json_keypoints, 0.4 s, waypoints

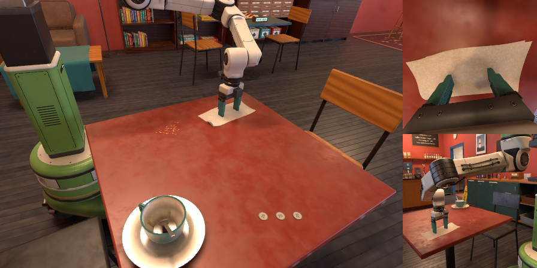R 627 -321 754, 0 0 -100, 96 29 0, 78. Camera 197 -1070 1249, 31 75 -59, 93 -36 3
{"arm": {"points": [627.2, -320.9, 874.0, 580.3, -336.0, 754.0, 674.3, -307.0, 754.0]}}

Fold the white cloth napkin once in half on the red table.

{"arm": {"points": [624.2, -288.7, 872.6, 575.1, -290.1, 752.5, 673.5, -287.2, 752.7]}}
